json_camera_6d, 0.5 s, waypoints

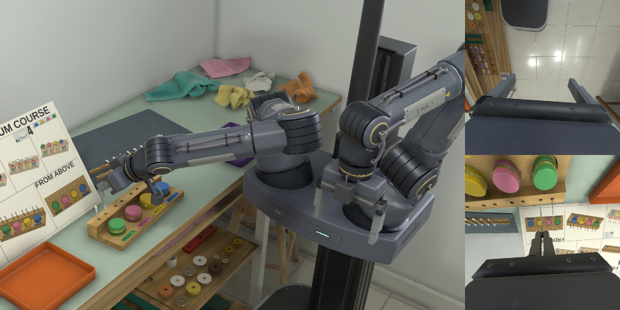R -317 75 1472, -70 33 63, -48 43 -76, 4. L 222 136 1173, -5 85 52, 79 35 -50, 110. Base. Camera 977, 5 -85 -52
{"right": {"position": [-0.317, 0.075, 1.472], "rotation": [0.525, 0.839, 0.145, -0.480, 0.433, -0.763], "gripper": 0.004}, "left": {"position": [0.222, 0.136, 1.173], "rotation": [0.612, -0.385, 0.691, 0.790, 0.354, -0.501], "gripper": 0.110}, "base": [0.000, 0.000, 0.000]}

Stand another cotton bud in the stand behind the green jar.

{"right": {"position": [-0.318, 0.084, 1.476], "rotation": [0.525, 0.839, 0.146, -0.480, 0.433, -0.763], "gripper": 0.000}, "left": {"position": [0.222, 0.136, 1.173], "rotation": [0.611, -0.385, 0.691, 0.790, 0.352, -0.502], "gripper": 0.110}, "base": [0.000, 0.000, 0.000]}
